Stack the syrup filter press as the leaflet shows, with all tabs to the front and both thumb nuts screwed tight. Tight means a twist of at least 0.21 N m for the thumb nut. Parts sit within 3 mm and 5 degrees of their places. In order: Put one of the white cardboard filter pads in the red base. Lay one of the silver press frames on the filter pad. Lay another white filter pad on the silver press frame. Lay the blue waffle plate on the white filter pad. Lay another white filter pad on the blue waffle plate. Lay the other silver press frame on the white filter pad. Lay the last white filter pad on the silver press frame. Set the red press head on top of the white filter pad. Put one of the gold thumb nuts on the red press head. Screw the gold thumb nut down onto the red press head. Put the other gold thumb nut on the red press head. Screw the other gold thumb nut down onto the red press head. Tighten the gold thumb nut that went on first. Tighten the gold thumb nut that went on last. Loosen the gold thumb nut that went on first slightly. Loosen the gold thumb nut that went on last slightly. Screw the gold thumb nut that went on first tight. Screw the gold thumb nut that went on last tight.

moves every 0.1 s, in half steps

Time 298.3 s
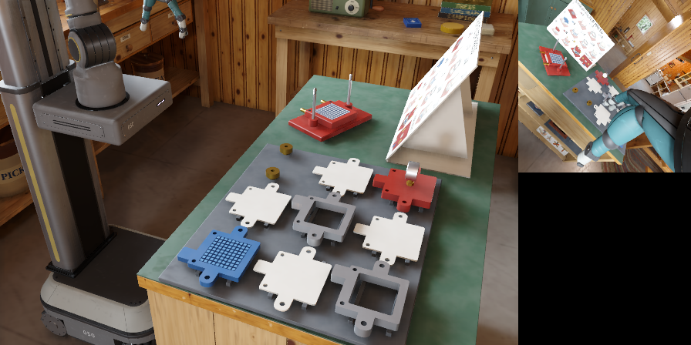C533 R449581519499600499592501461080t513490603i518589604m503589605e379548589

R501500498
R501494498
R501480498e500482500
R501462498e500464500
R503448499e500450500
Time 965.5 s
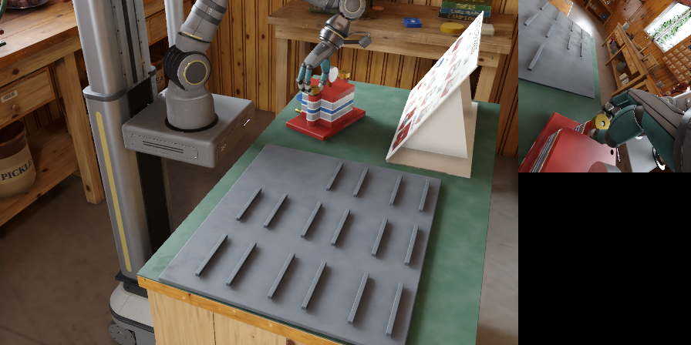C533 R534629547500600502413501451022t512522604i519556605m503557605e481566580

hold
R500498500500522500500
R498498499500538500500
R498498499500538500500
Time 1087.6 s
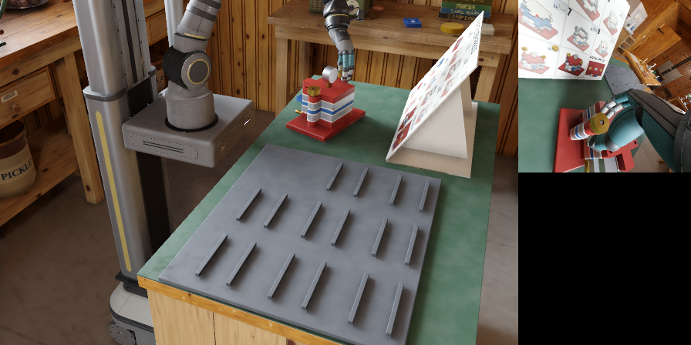C533 R557629573499600501513501401044t513511604i518568605m503568605e475564583

hold
hold
hold
hold
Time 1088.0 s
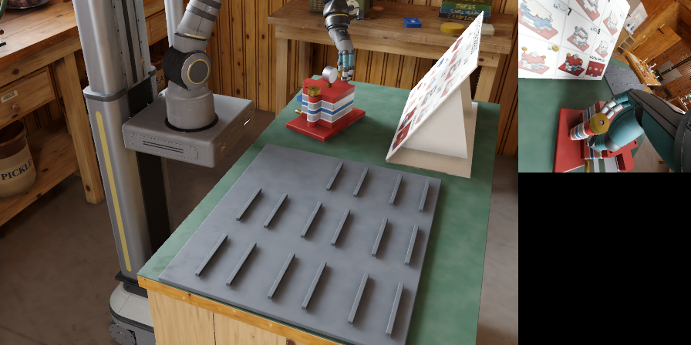C533 R557629573499600501513501401044t513511604i518568605m503568605e475564583

hold
hold
hold
hold
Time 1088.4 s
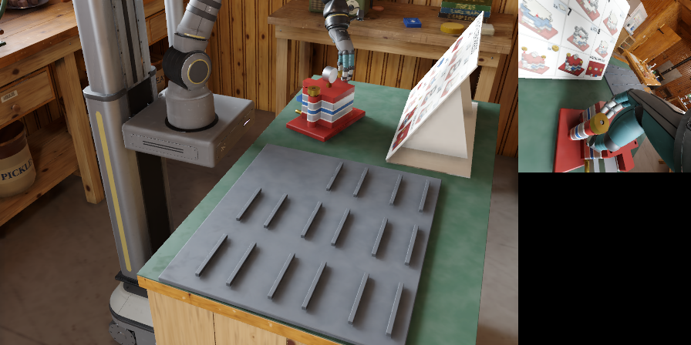C533 R557629573499600501513501401044t513511604i518568605m503568605e475564583

hold
hold
hold
hold
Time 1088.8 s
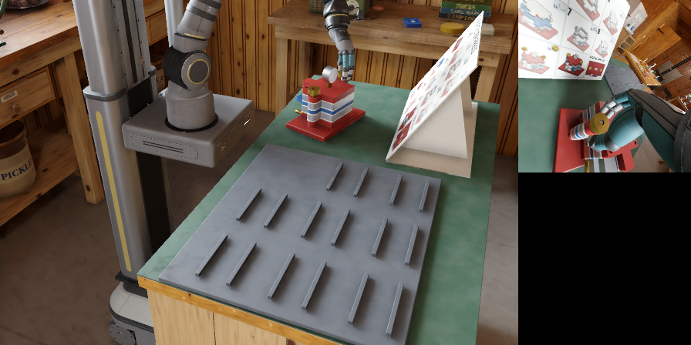C533 R557629573499600501513501401044t513511604i518568605m503568605e475564583

hold
hold
hold
hold
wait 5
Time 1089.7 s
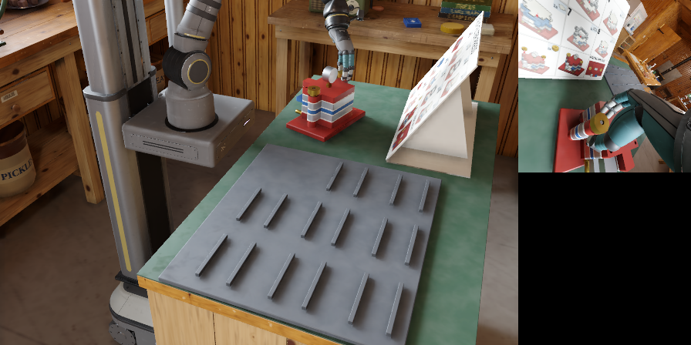C533 R557629573499600501513501401044t513511604i518568605m503568605e475564583

hold
hold
hold
hold
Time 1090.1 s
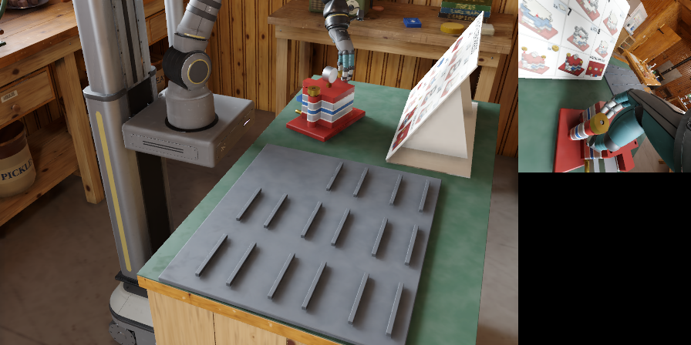C533 R557629573499600501513501401044t513511604i518568605m503568605e475564583

hold
hold
hold
hold
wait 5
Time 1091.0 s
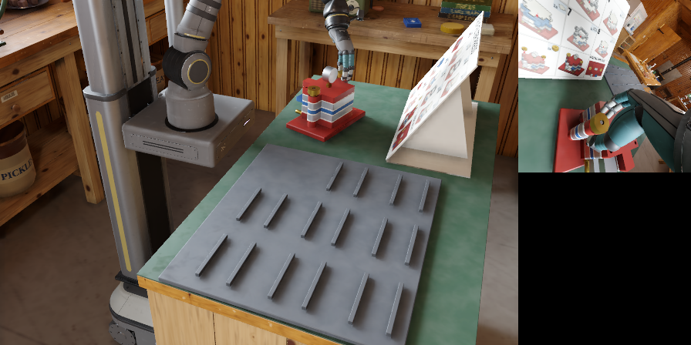C533 R557629573499600501513501401044t513511604i518568605m503568605e475564583

hold
hold
hold
hold
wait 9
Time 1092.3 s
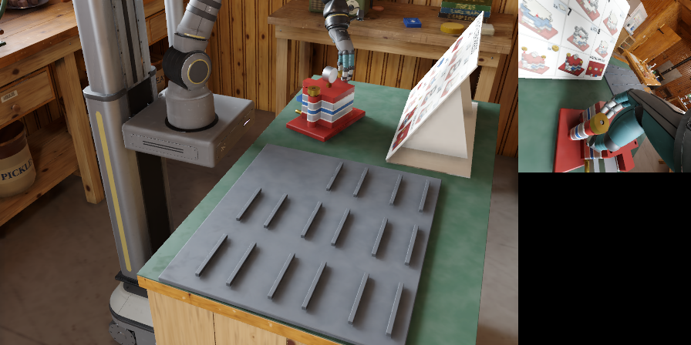C533 R557629573499600501513501401044t513511604i518568605m503568605e475564583

hold
hold
hold
hold
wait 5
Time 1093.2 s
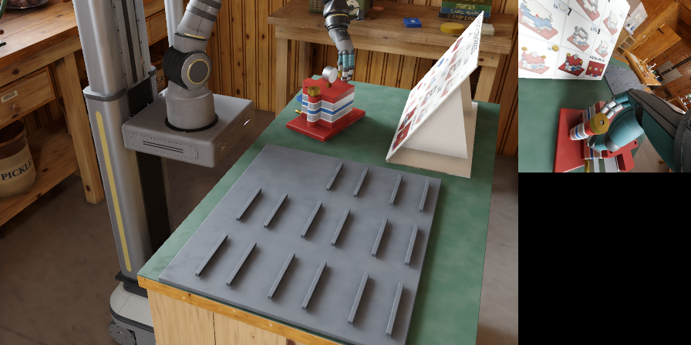C533 R557629573499600501513501401044t513511604i518568605m503568605e475564583

hold
hold
hold
hold
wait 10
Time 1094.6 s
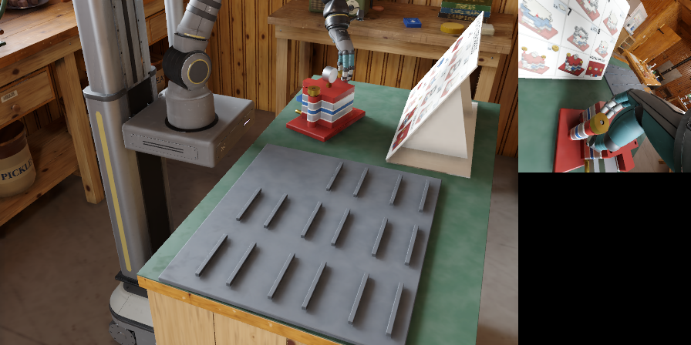C533 R557629573499600501513501401044t513511604i518568605m503568605e475564583

hold
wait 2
R501500498500490500500
R501500498500478500500
R499500497500458500500
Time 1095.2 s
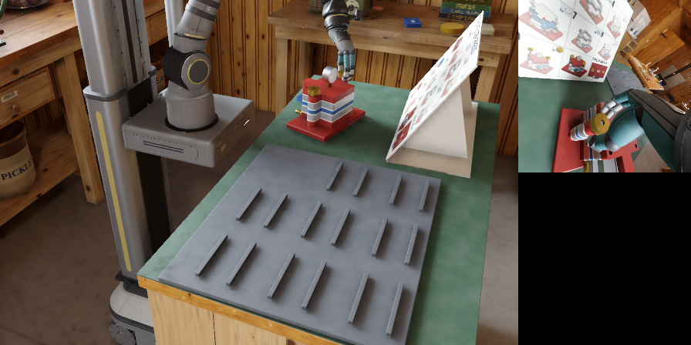C533 R557629573499600501517501402044t513511604i518568605m503568605e475563582

R499500497500442500500
R499500497500426500500
R500498500500416500500
R500498500500410500500
